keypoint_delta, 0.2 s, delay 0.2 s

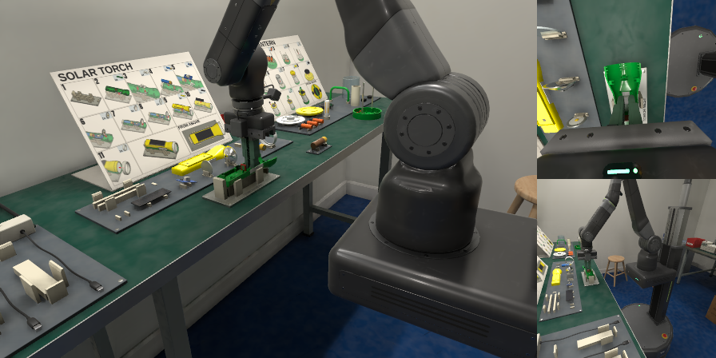R -55 323 810, 0 100 0, 80 1 -61, 6. Base. Camera 370, -2 41 91, 100 5 0

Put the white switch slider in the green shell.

R500503499495501504504501497 B500500500
